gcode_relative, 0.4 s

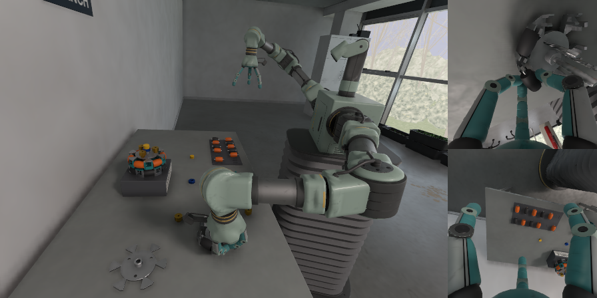R 450 -290 365, 0 -1 -100, 0 100 -1, 142, tips 0 -82 147, 71 41 147, -71 41 147. L 383 539 43, -8 -30 -95, 57 -80 20, 16, tips 0 33 146, 7 -4 146, -6 -4 143. Base. Camera 343 962 513, 15 -90 -41, -98 -20 7

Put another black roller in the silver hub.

T1 G91 G1 X-0.3 Y0.0 Z0.1
T2 G91 G1 X-1.1 Y-1.8 Z-6.1 A4.7 B-6.5 C-0.3 S0.6
